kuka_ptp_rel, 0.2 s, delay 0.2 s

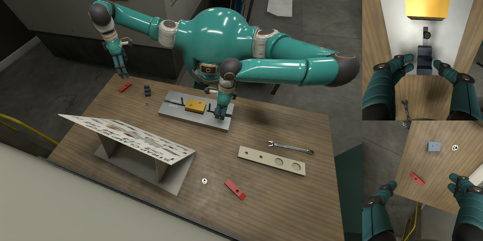R joints 118 115 -61 124 121 -106 14, 337 -372 163, 0 0 -100, 88 47 0, 108, tips 0 -63 146, 12 61 147, -12 62 147. L joints 126 69 -78 126 -72 86 -96, 392 125 57, 0 0 -100, -100 1 0, 40, tips 0 31 145, 12 -26 147, -12 -26 147. Torso joints 378. Base. Camera 833 152 660, -48 -26 -84, -34 94 -9

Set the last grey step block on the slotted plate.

R: GRIP(107.8)
L: PTP_REL {A1 0.54, A2 0.09, A3 0.45, A4 -0.35, A5 0.80, A6 0.60, A7 -0.18}
L: GRIP(42.2)
